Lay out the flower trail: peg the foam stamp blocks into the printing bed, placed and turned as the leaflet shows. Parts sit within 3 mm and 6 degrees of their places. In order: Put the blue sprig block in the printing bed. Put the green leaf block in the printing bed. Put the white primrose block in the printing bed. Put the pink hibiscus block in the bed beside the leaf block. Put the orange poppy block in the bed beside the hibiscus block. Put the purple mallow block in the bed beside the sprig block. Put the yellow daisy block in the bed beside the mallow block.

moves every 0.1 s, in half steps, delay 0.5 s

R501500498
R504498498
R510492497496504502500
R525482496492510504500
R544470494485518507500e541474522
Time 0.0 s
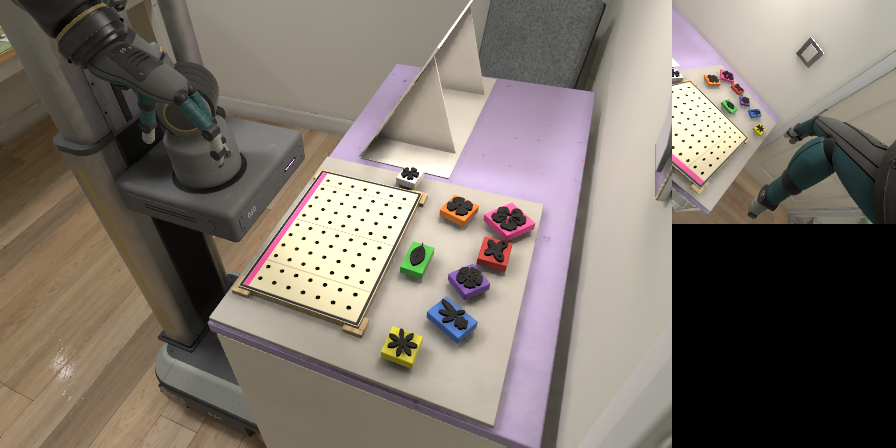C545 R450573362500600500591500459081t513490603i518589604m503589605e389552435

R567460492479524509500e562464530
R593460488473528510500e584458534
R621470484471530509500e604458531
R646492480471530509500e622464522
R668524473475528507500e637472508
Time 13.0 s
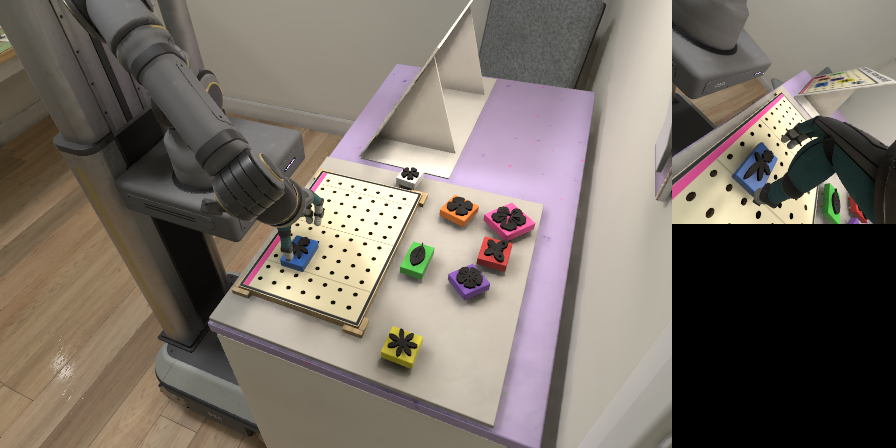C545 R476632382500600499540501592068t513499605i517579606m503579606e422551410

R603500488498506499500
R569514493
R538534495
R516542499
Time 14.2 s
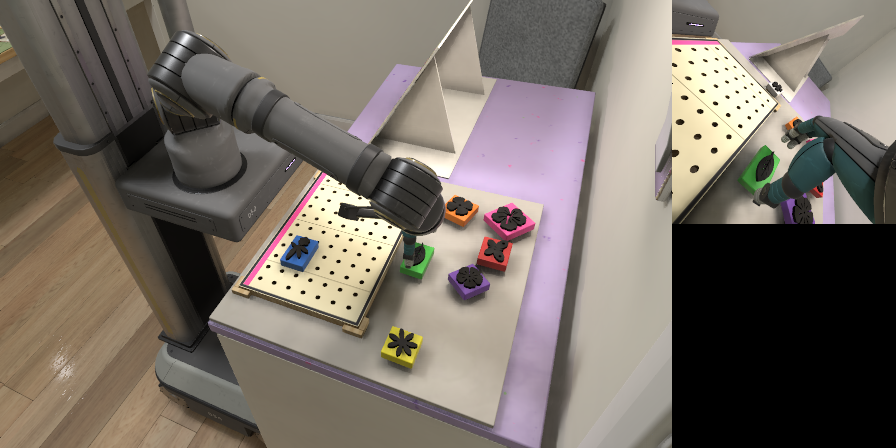C545 R519634377500600500546500589068t513499605i517579606m503579606e446571395

R498548499
R500530500
hold
hold
Rt500503500i500499500m500498500
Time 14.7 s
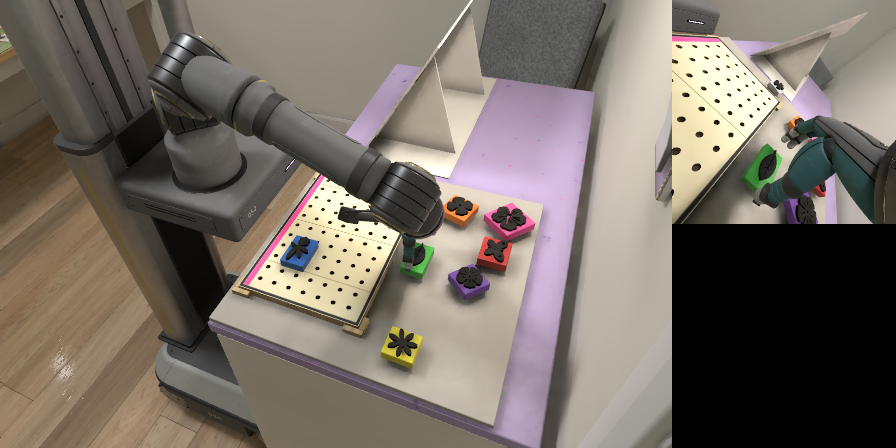C545 R519636377500600500546500589068t513499605i517579606m503579606e446572395

Rt500505500i500496500m500496500
Rm500496500
Rt500505500i500497500m500496500
Rt500505500i500497500m500495500
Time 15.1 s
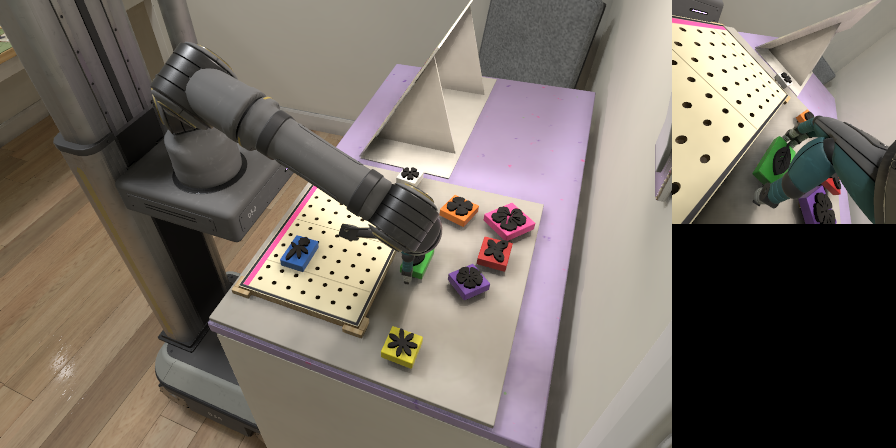C545 R518643377500600500546500589068t513499605i517579606m503579606e447574393

Ri500497500m500495500
Rt500499500i500497500m500500499
Rt500499500i500496500
Rt500505500i500499500m500498500
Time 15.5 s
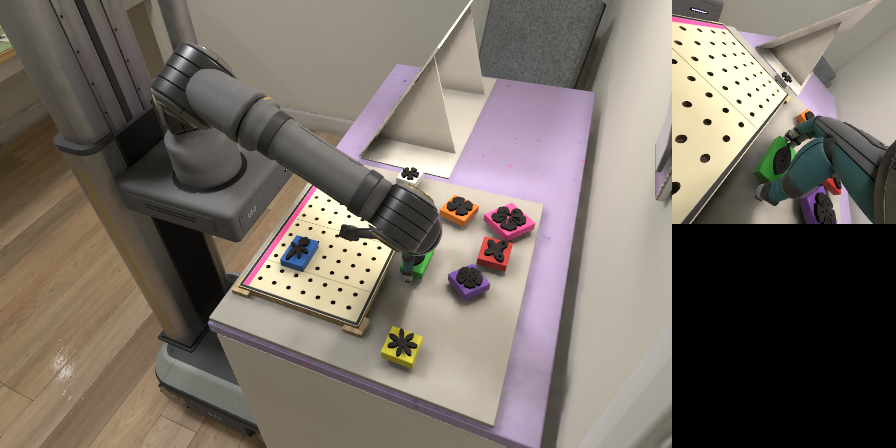C545 R518643377500600500546500589060t513503605i517576606m503576606e447574393

Rt501514500i500495500m500495500
Rt501521498i500491499m500493499
Rt501520498i500489500m500493499
Rt501520498i500488500m500492499
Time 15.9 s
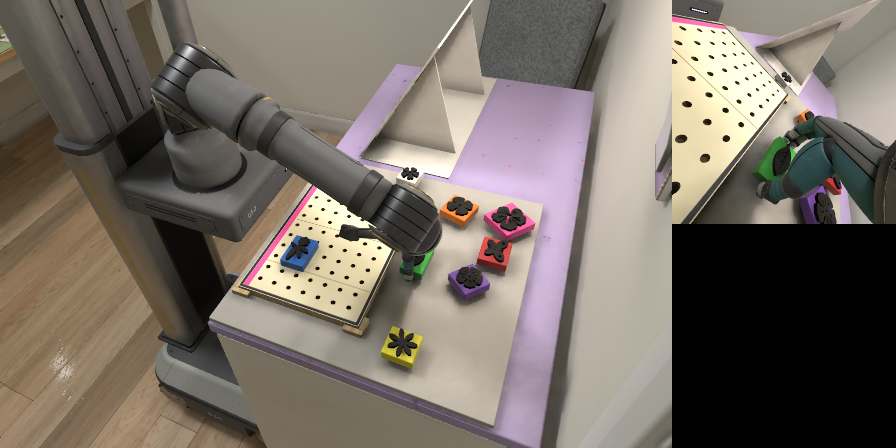C545 R518643377500600500546500589056t513505605i517573606m503573606e447574393

Ri500487499m500491499
hold
hold
R500470500
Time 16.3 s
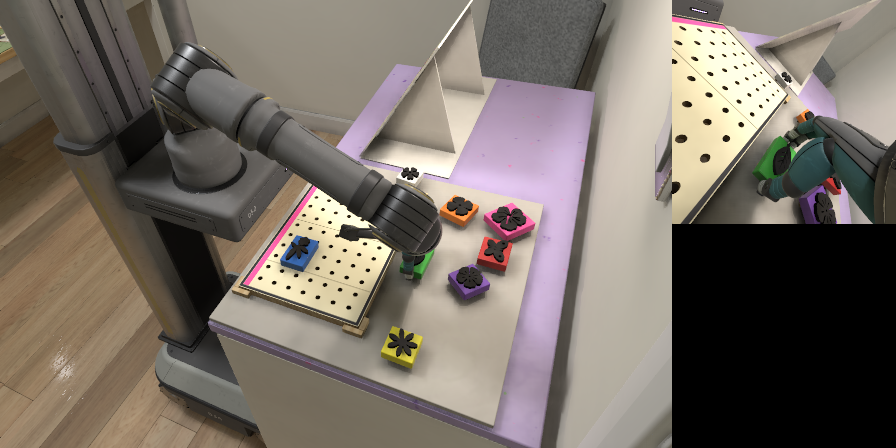C545 R518643377500600500546500589053t513507605i517573605m503573605e447574393

R496442502500498500500
R491422513500484500500
R484428528500466500500
R478446551500440500500
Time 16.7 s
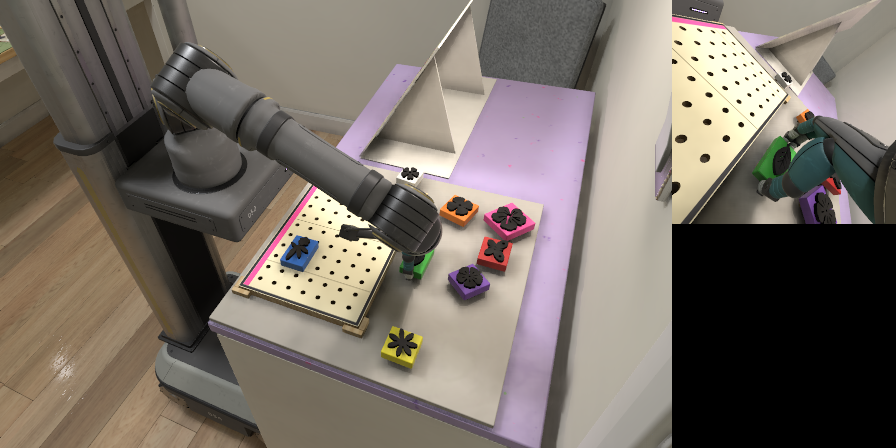C545 R518643377500600500546500589053t513507605i517572605m503572605e447574393

R475466568500420500500
R468482578502406501500
R465494583500400503500
R461498585500398503500
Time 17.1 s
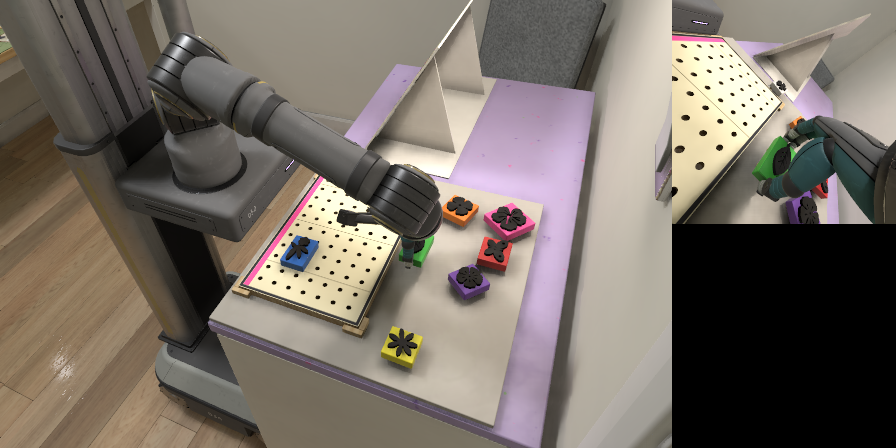C545 R518635378500600500542500591053t513507605i517572605m503572605e446571395

R461500588500398500500t500520497i500488499m501492499e514484522
R464500587502398501500
R467500587502398501500
R467502583499402502500
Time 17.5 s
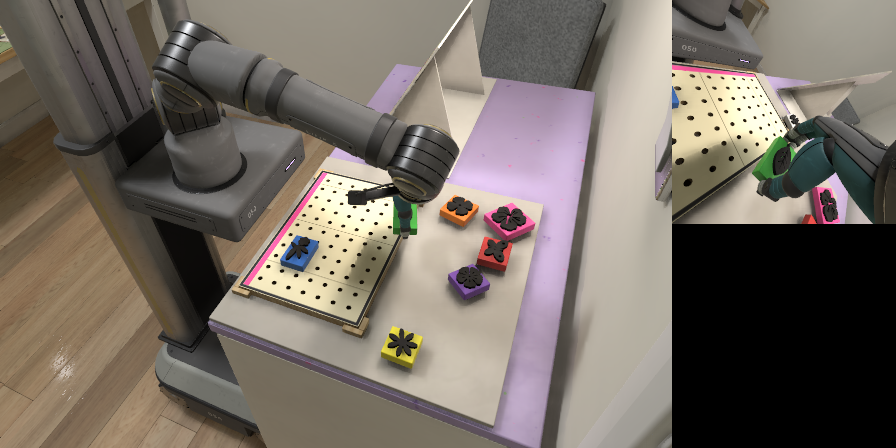C545 R514629388501600500501500600053t513507605i517572605m503572605e448569398

R468506575500410500500
R470514562500426500500
R478522548502444501500
R486532529502466501500
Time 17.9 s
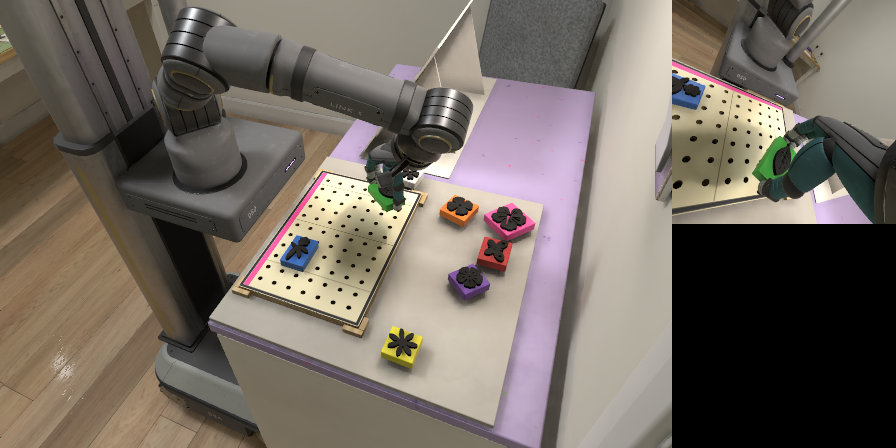C545 R508629402501600500447501585053t513507604i518572605m504572605e450566401

R492540514
R496538505500494500500
R500530500
R501518498
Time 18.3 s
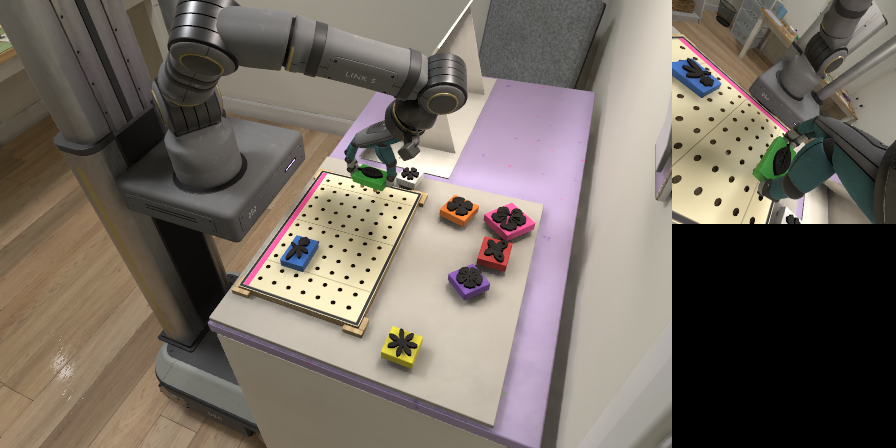C545 R503630414501600500414501550053t513507604i518572605m504572605e451563406

R501508498
hold
hold
hold
